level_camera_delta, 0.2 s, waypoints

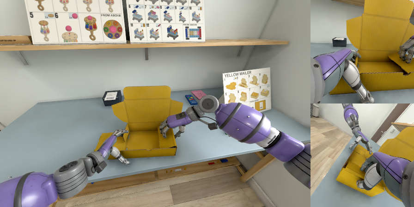R 74 413 315, -17 99 0, -99 -17 1, 36, tips 15 25 123, 21 74 125, 4 78 125, -12 78 122. L -131 446 281, 60 72 34, 24 24 -94, 96, tips 15 23 117, 24 -117 117, 2 -124 116, -12 -113 118. Base. Head -6 35. Camera 479, 0 58 81, 100 0 0

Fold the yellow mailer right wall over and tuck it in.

R500511501500500499498t500503500i500500500m500501500r500499500 L500503499499500499500t500504497i497496497m502503500r500491494 B500500500
